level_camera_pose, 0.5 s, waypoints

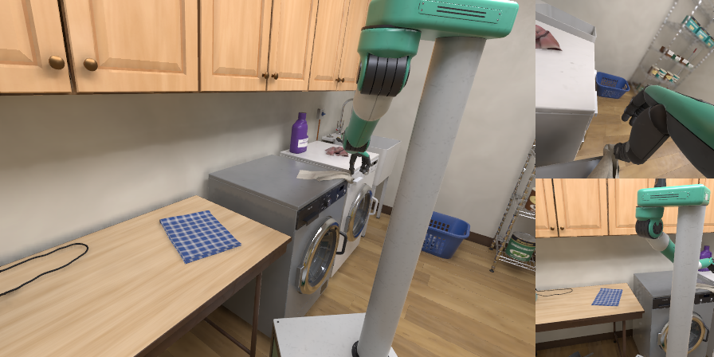R 577 512 1618, 5 99 13, 91 -10 40, 50, tips 22 23 153, 30 93 154, 6 94 155. Camera 1393, 3 35 94, 100 -8 0
R644628654505599513591490540050t500500500i500500500m500500500

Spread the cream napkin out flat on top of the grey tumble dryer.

R643618654505599513591490540051
